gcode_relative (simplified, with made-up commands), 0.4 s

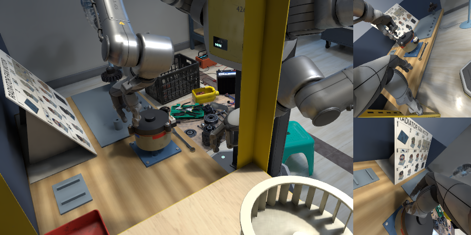R 586 15 125, 0 0 -100, 14 -99 0, 12, tips 15 30 134, 17 71 136, 7 47 80, -11 43 71. L 429 266 67, 0 0 -100, -56 83 0, 104, tips 9 10 133, 26 -112 134, 7 -112 135, -11 -43 71. Base. Camera 901 583 553, -53 -63 -56, -72 69 -8

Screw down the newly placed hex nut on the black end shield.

T1 G91 G1 X0.0 Y0.0 Z0.0 A0.0 B0.0 C0.0 S69.1
T1 M100 (thumb) -6.0 -38.9 -1.0
T1 M100 (index) 0.2 38.6 -0.7
T2 G91 G1 X0.0 Y0.0 Z0.0 A0.0 B0.0 C0.0 S103.1
